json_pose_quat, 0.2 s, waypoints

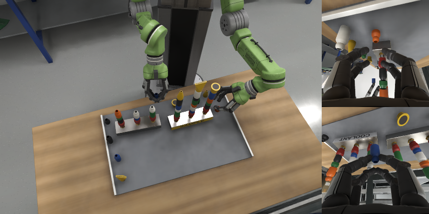R 451 -99 176, 49 7 -87, -14 99 0, 10, tips 18 -13 145, 18 14 146, -18 6 146, -18 -4 146. L 406 173 79, 8 -63 -77, 99 13 0, 28, tips 18 22 146, 18 -22 146, -18 -22 146, -18 22 146. Base. Camera 902 -55 992, -45 -3 -89, -8 100 1
{"right": {"position": [0.451, -0.099, 0.176], "rotation": [0.256, -0.070, 0.964, 0.018], "gripper": 0.010, "thumb": [0.018, -0.013, 0.145], "index": [0.018, 0.014, 0.146], "middle": [-0.018, 0.006, 0.146], "ring": [-0.018, -0.004, 0.146]}, "left": {"position": [0.406, 0.173, 0.079], "rotation": [0.255, 0.621, 0.707, -0.224], "gripper": 0.028, "thumb": [0.018, 0.022, 0.146], "index": [0.018, -0.022, 0.146], "middle": [-0.018, -0.022, 0.146], "ring": [-0.018, 0.022, 0.146]}, "base": [0.000, 0.000, 0.000]}

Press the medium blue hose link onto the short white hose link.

{"right": {"position": [0.475, -0.103, 0.217], "rotation": [0.249, -0.096, 0.963, 0.024], "gripper": 0.000, "thumb": [0.018, 0.008, 0.135], "index": [0.018, -0.018, 0.127], "middle": [-0.018, -0.025, 0.125], "ring": [-0.018, 0.026, 0.125]}, "left": {"position": [0.407, 0.173, 0.079], "index": [0.018, -0.022, 0.147], "middle": [-0.018, -0.021, 0.146], "ring": [-0.018, 0.021, 0.146]}}
